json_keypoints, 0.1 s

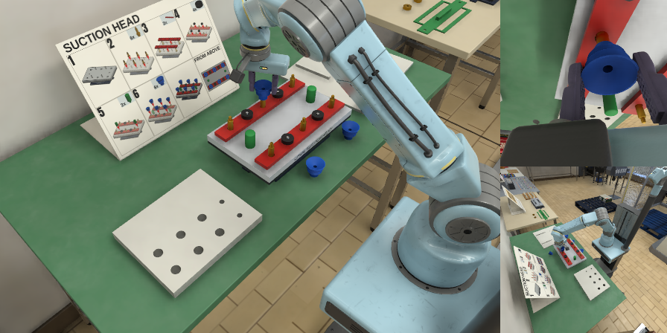R 592 -48 147, 0 0 -100, -88 -48 0, 42. Base. Camera 31 583 769, 46 -50 -73, -74 -67 0
{"arm": {"points": [591.4, -48.7, 267.4, 619.1, -33.1, 147.6, 564.4, -63.2, 147.3]}, "base": [0.0, 0.0, 0.000]}

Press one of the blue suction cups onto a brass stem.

{"arm": {"points": [592.0, -49.4, 268.4, 624.0, -30.5, 148.6, 559.5, -66.0, 148.3]}, "base": [0.0, -0.1, 0.000]}
